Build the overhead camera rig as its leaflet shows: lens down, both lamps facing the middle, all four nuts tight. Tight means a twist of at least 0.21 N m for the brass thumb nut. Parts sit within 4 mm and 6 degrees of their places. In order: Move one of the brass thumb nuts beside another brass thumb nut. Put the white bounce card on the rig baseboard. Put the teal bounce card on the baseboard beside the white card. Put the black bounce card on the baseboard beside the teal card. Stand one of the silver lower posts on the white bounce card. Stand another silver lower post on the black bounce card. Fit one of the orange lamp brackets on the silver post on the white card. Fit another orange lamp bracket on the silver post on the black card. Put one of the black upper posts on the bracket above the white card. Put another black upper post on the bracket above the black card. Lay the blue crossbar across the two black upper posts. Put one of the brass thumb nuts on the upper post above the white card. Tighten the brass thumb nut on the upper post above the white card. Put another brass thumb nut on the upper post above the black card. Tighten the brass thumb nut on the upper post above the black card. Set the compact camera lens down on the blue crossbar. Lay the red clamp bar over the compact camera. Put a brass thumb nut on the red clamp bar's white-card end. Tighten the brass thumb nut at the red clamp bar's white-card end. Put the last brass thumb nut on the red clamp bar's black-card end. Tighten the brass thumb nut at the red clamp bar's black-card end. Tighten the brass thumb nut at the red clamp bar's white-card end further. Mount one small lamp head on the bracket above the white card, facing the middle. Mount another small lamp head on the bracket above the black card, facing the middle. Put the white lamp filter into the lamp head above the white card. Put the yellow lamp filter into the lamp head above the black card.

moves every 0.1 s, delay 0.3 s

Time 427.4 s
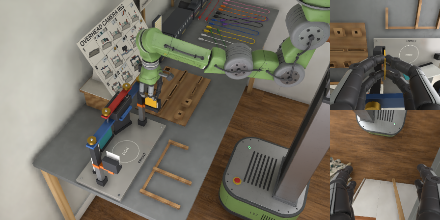C548 R665768596500600500403500526126t518426647i518574647m482574647r482426647e636721527 L485728476499600498455498411000t518506646i518493647m482493646r482507646e561681471

L501505501
L501505500
L501506500
L501505500
L501503500
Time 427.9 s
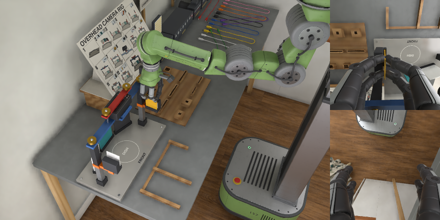C548 R665768596500600500403500526126t518426647i518574647m482574647r482426647e636721527 L486731477499600498455498411000t518506646i518493647m482493646r482507646e561683471

L501501500
hold
hold
Lt500489495i500516493m500515493r500487494
L501498500t500496498i500506498m500505498r500495498
Lt500501500i500499500m500499500r500501500
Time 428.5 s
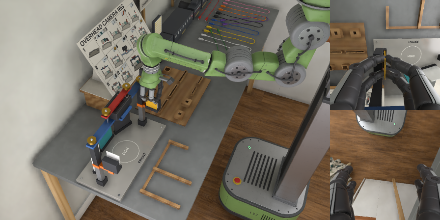C548 R665768596500600500403500526126t518426647i518574647m482574647r482426647e636721527 L485733477499600498455498411000t518506646i518493647m482493646r482507646e561684471

Lt500501500m500499500r500501500
Lt500502500i500498500m500499500r500502500
L501498500t500502500i500498500m500498500r500502500
L501493500t500506499i500494499m500495499r500505499e500494500
Re500499499 L501487499t500510500i500490500m500489500r500510500e500489500
L501481494t500509500i500491500
L501478486500499500500t500502500i500498500m500497500r500503501
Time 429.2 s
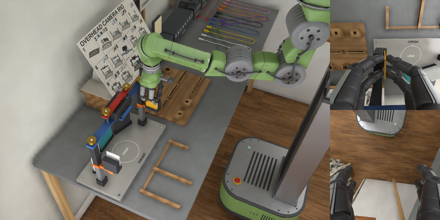C548 R665768596500600500403500526126t518426647i518574647m482574647r482426647e636721527 L485732477499600498455498411004t518510647i518490647m482490647r482510646e561683471

L499477469t500504500i500496500m500496500r500505500
L497479455501498499500t500509500i500491500m500491500r500509500
L492481447i500490500r500510500
L485482448501498500500t500506500
L480481454
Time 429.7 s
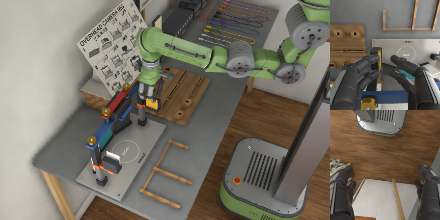C548 R665768596500600500403500526126t518426647i518574647m482574647r482426647e635721527 L485722468499600498456498410024t518520646i518481647m482480647r482519646e560676467

L478481462500499500500e473484482
L483485474
L489491485
L496495494
hold
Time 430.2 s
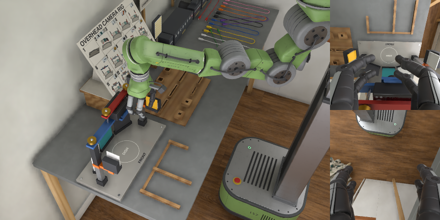C548 R665768596500600500403500526126t518426647i518574647m482574647r482426647e636721527 L477714445500600500458500409040t518528647i518472647m482472647r482528647e551669458

hold
hold
hold
hold
L501499501
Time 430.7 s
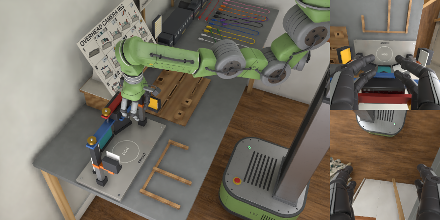C548 R665768596500600500403500526126t518426647i518574647m482574647r482426647e636721527 L474712441500600500458500409040t518528647i518472647m482472647r482528647e547667456

L501499502
hold
hold
hold
L508500496
L517501490
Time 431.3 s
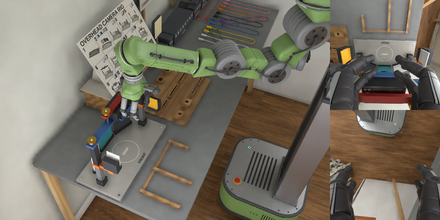C548 R665768596500600500403500526126t518426647i518574647m482574647r482426647e636721527 L474712442500600500458500409040t518528647i518472647m482472647r482528647e547667456

L529502481
L537503474
L540504472
L537503475e526508494
L528502482e518508496
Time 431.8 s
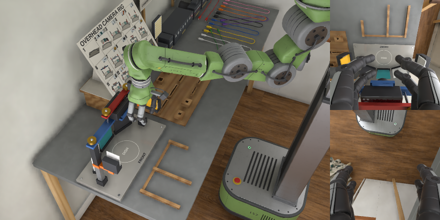C548 R665768596500600500403500526126t518426647i518574647m482574647r482426647e635721527 L484713435499600500458499409040t518528647i518472647m482472647r482528647e556670454

L518501489e510506497
L508500495e503502498
hold
hold
hold
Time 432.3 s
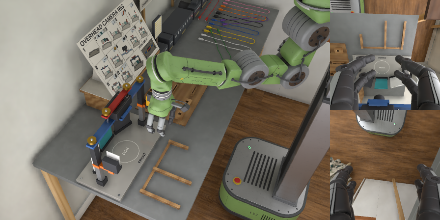C548 R665768596500600500403500526126t518426647i518574647m482574647r482426647e636722528 L496714426499600500458499409040t518528647i518472647m482472647r482528647e565674452

hold
hold
L502499500
hold
L502499500
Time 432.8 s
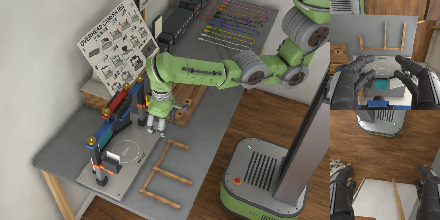C548 R665768596500600500403500526126t518426647i518574647m482574647r482426647e636722528 L496714426500600500458500409040t518528647i518472647m482472647r482528647e565673452

hold
hold
hold
hold
hold
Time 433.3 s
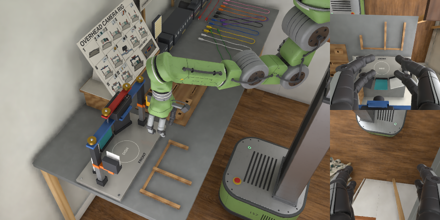C548 R665768596500600500403500526126t518426647i518574647m482574647r482426647e636722528 L496714426500600500458500409040t518528647i518472647m482472647r482528647e565673452

done
